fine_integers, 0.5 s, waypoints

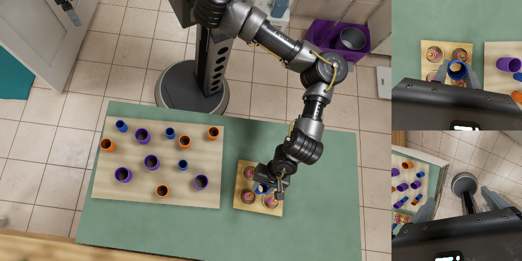R 453 60 428, 0 0 -100, 0 -100 0, 110. L 95 799 140, 27 27 -92, 73 -68 1, 37. Camera 363 748 1101, -14 -25 -96, -91 41 3
45301,5952,42765,31415,0,-2,11000,9481,79931,13999,-27018,-11730,-5444,3731

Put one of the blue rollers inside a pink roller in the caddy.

45292,5948,42753,31412,-5,-6,11000,4958,86337,13929,-23438,-16646,-4801,2779
